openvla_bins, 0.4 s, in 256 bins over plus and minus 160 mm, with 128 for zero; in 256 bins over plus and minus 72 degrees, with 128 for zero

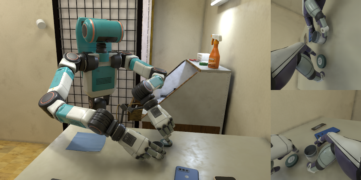R 68 217 699, 62 49 61, 58 23 -78, 70, tips 15 5 122, 24 90 123, 6 90 123, -9 32 78, -18 32 71. L 127 199 789, 43 83 35, -25 -26 93, 40, tips 15 -7 122, 15 -88 122, 6 -36 87, -9 -31 78, -18 -32 70. Camera 426, 2 -96 -27

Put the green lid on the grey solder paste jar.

135 136 131 128 129 128 193 128 128 128 128 128 128 128 128 128 128 128 128 128 128 128 128 134 125 128 129 128 109 128 128 128 128 128 128 128 128 128 128 128 128 128 128 128
